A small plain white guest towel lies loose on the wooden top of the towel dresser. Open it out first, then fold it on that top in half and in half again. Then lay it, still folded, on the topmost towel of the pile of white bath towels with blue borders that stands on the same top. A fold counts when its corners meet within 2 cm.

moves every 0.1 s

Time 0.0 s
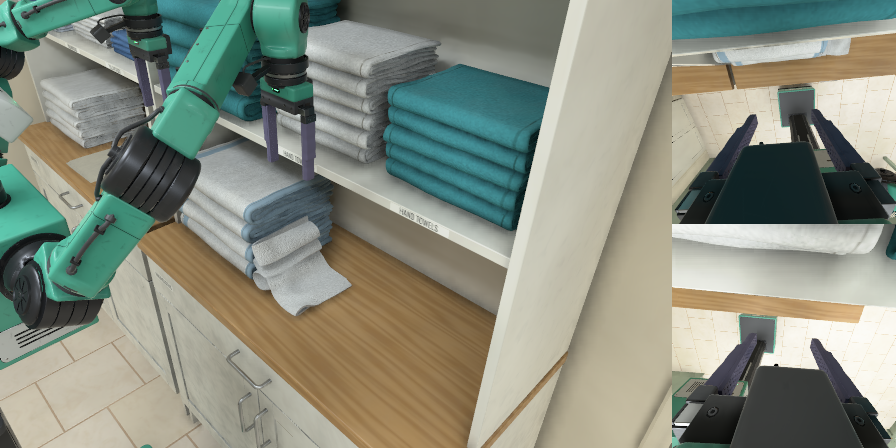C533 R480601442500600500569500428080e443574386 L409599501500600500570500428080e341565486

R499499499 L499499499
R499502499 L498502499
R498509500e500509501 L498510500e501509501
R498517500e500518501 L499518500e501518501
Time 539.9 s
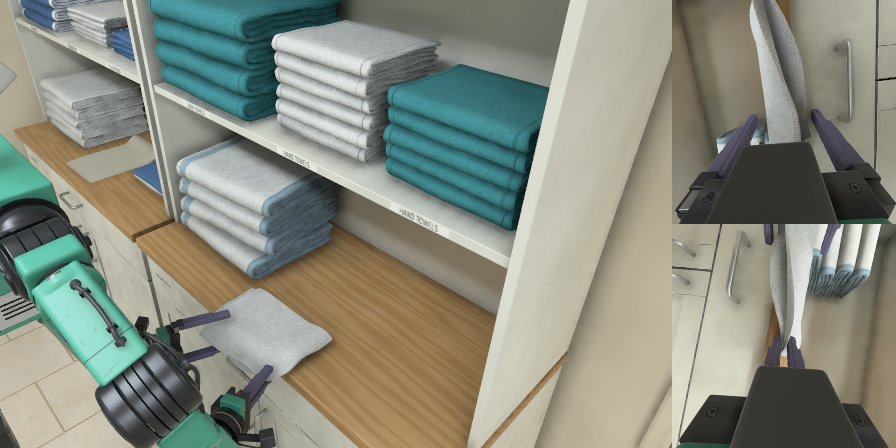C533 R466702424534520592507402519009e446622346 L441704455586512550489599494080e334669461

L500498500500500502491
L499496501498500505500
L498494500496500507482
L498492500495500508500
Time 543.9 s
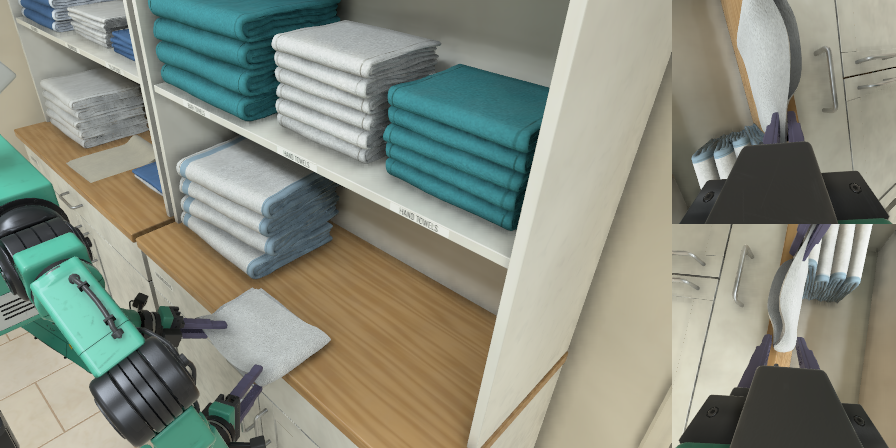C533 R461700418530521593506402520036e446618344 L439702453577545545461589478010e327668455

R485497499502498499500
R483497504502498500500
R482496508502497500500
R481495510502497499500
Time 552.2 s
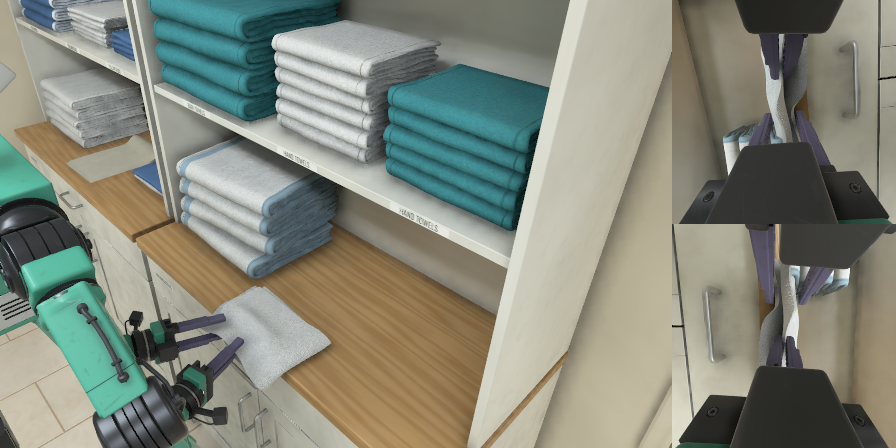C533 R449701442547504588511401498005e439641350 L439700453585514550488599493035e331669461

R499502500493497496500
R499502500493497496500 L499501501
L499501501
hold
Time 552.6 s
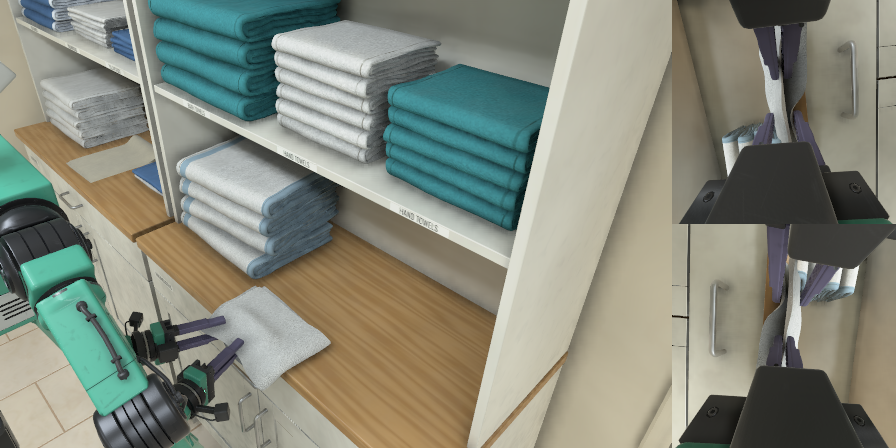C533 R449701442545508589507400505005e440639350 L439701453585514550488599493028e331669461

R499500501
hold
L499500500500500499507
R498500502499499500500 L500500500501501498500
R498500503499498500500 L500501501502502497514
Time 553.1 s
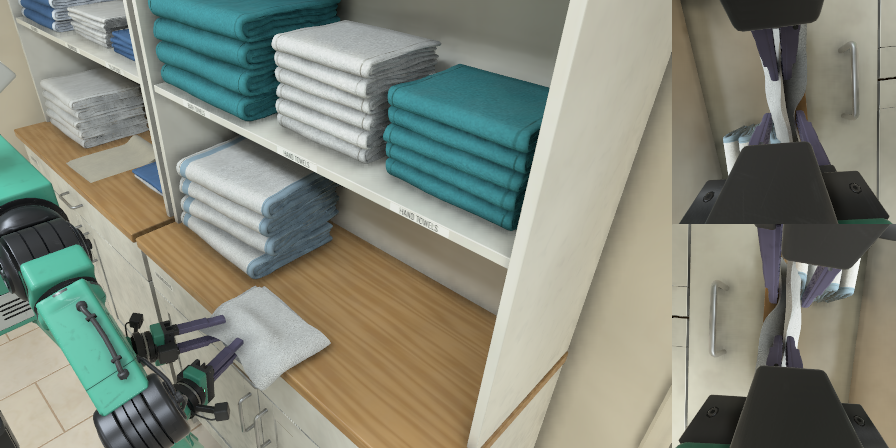C533 R449701442545508589506400506005e440639350 L439701453586512549489599494042e331669461

R498500504499497500500 L500502501502503496500
R498501504499497500500 L501501501502503496500
R497501505499497500500 L503500502501502497500
R497500505 L505500503501502498500
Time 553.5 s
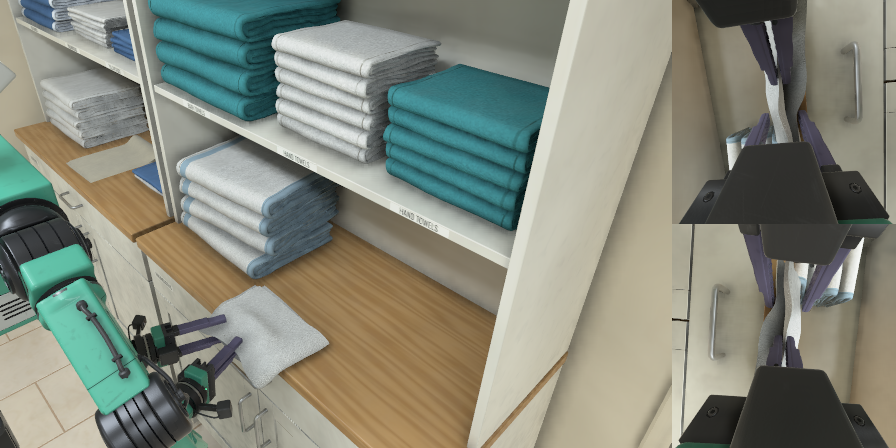C533 R448701443541508591506400506005e440639350 L440701453588506547494600497042e333669463

R497500506499497500500 L506500504501502498500
R497500506 L505500504501502498492
L503499503
R499500503499499501500 L500499501500501499486
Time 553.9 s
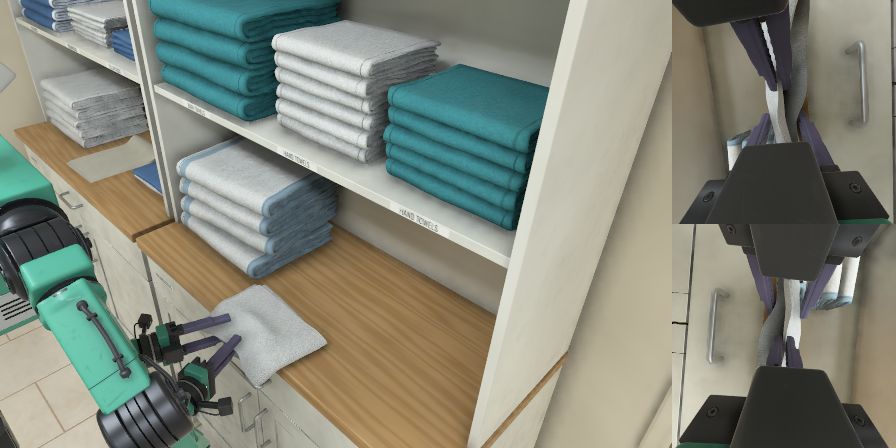C533 R448701444539508592506400506005e441639350 L442701455589504545496600499028e335669465

R499501502 L498498499
hold
L498499500
hold
hold
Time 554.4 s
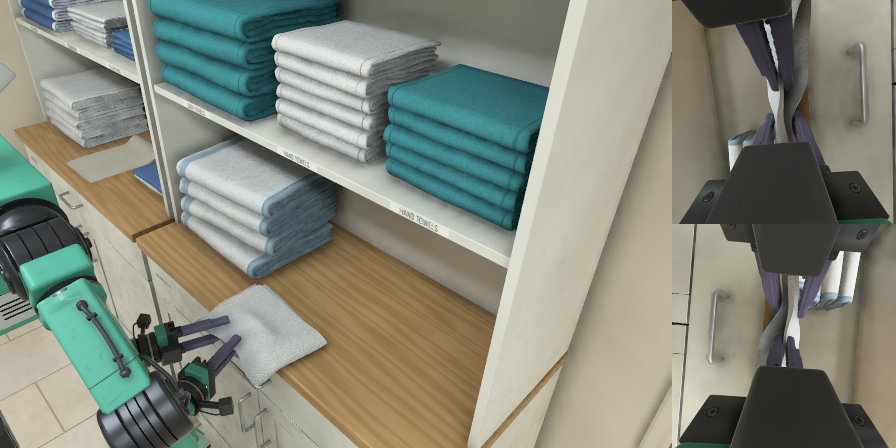C533 R447701445539508592506400506005e441639350 L441701454590503544497600498028e334669465

hold
L495495500500502501525
L491491499499504502540
L489490499499505502539
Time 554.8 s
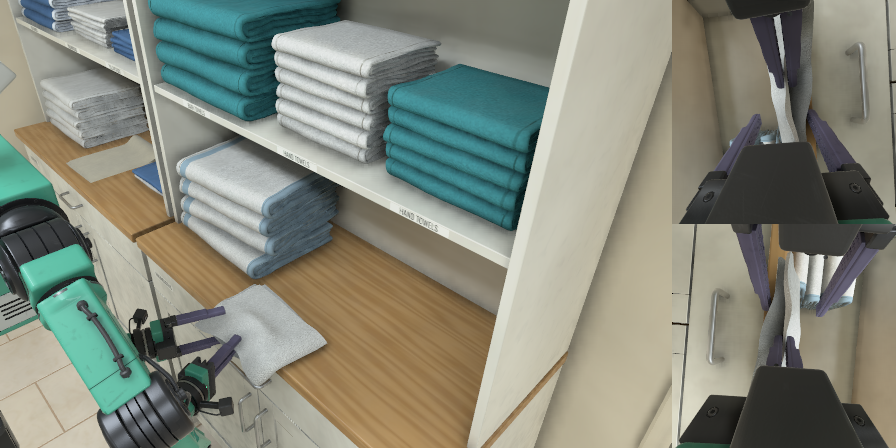C533 R447701445539508592506400506005e441639350 L439699454591506541495600498079e331668467

R499499502 L490490500499505502500
R500495502500500504500 L489493498499505501500
R501490503500500508500 L487496497500505500500
R501487503499500510500 L486496496500505499500
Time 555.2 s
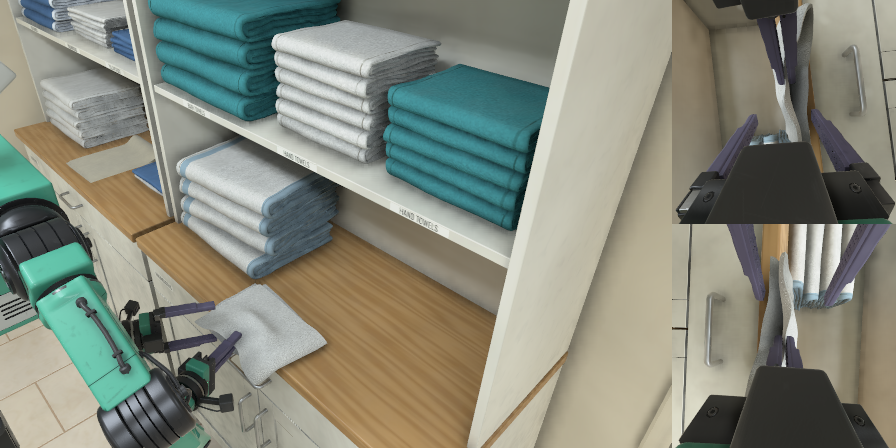C533 R448699445538512592514401507005e442636349 L434696452594508534493600498079e324667472

R501487503499500510500 L487495497500504499500
R501487502499501510500 L488494497500504500500
R501488501499501510500 L489492498500503500500
R501488501498501511500 L491490499500502499500
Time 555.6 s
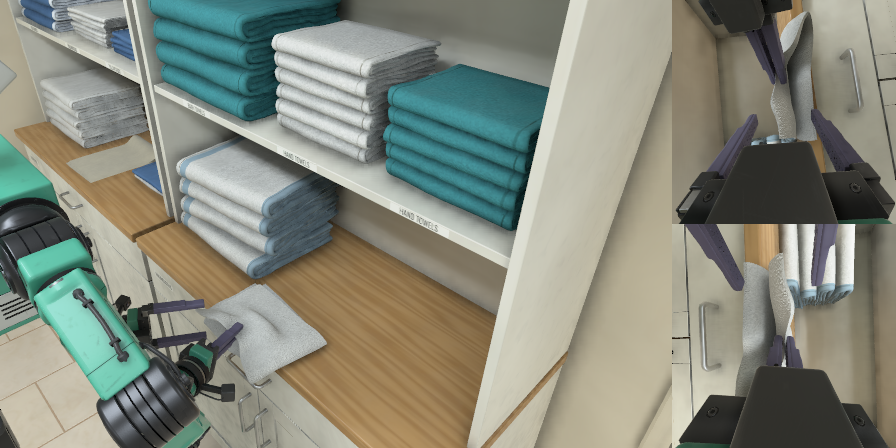C533 R449694446537519591528404509005e444630347 L429693451595508529493600497079e320665476

R502488502498501510500 L493488500
R502489502497501510500 L495487500
R502490502497500510500 L495487501
R501493501498500506500 L497491501
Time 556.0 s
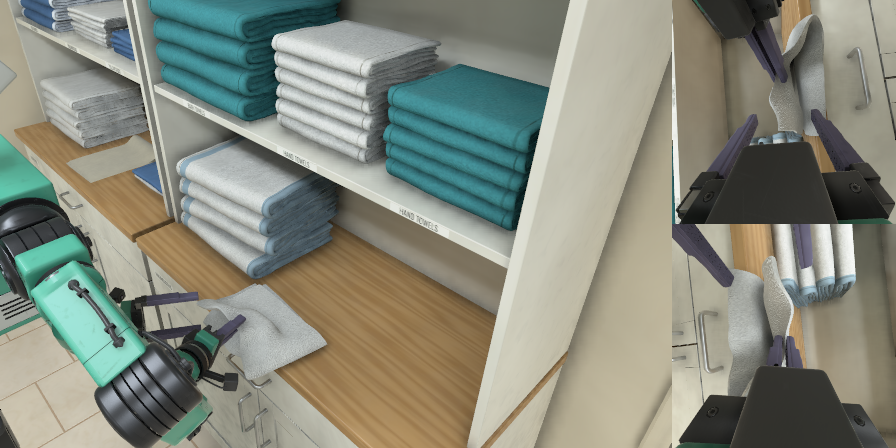C533 R450689447535528590541410512005e446622346 L428688451596507528493600498079e317664477

hold
hold
hold
L505499507500499500500
L511499513500496501500
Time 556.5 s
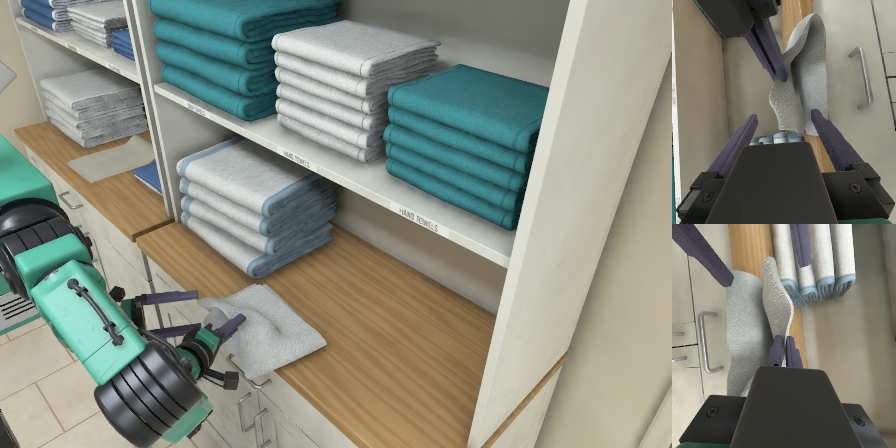C533 R450689446535528589542410512005e446621346 L428688453595507529493600498079e317664478

L514500516500495501500
L515500516500495501500
L515500515500495501500
L515500514499494501500
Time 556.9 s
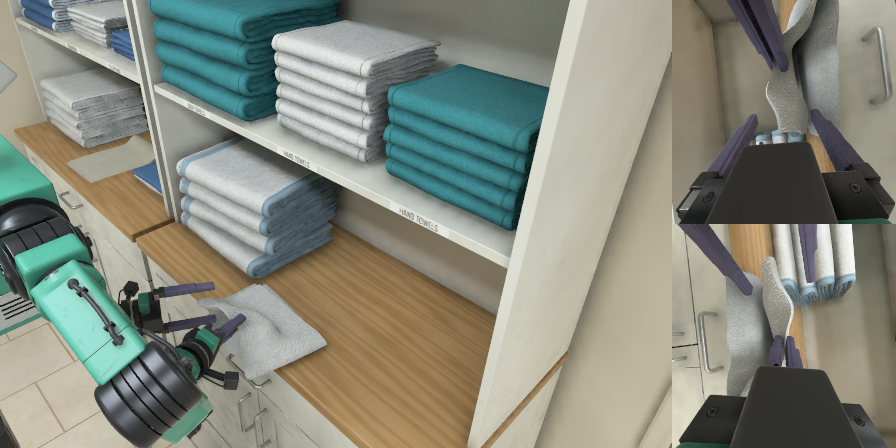C533 R450689447535528589542410512005e446621346 L435688459593509536492600497079e321665476

L515500512499494501500
L516499512500494501500
L517500511499494501500
R499500500 L516500510499494501493
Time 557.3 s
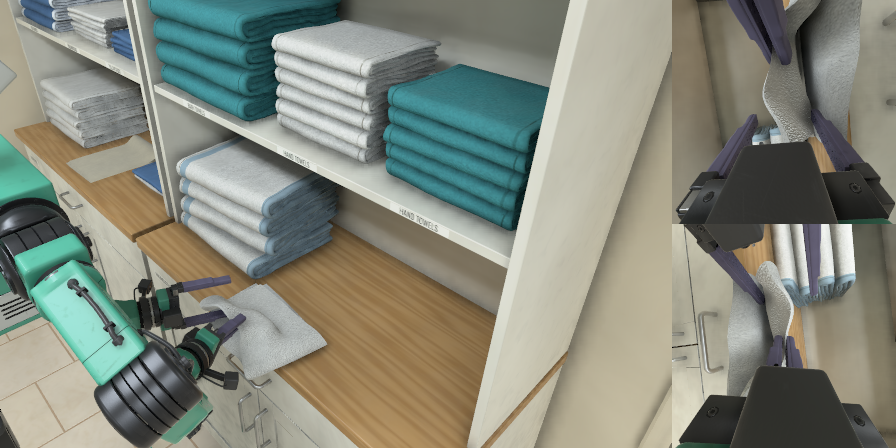C533 R450689447535528589542410512005e446621346 L443688464589510544491599495079e327667472

R498503499500499497500 L509502506
R497506498500499493500 L502503502501499500486
R496508497500499491500 L499503500
R496508497500499491500 L498503500500500499492
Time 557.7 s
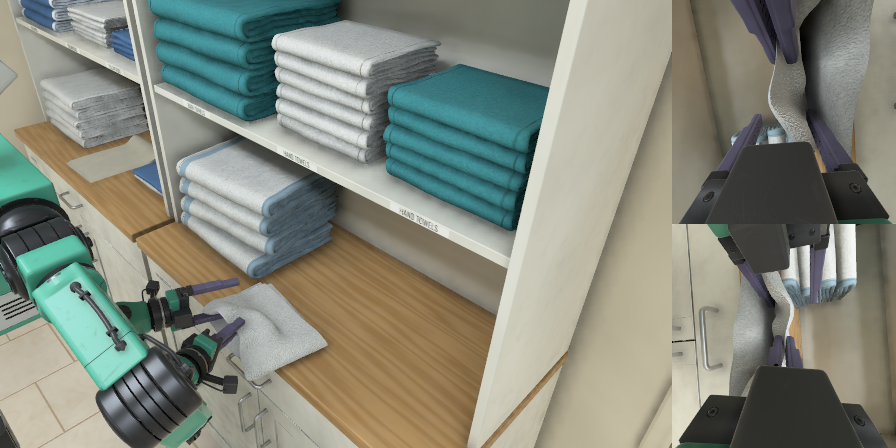C533 R449691446536525590534407512005e446624346 L445690466588510547491599496065e330668470

R496508497500499491500 L498503500
R496508497501499491500 L498504500500500499493
R496507497501499490500 L498504499
R496507498500499491500 L498504499500500500483
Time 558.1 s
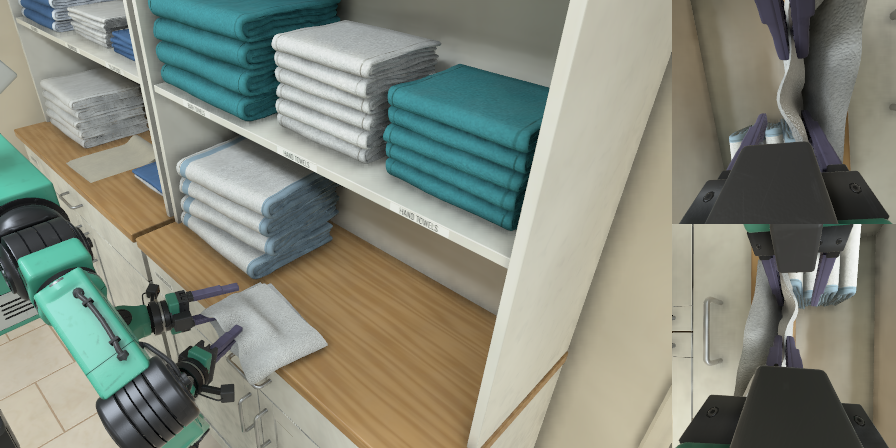C533 R448695444537519591521403511005e444629347 L445691466588509547492600496050e331668470

R497504499500499494500 L498505499500500500500
L498507499500500500484
L499508500
R499499500 L499508500500500500483
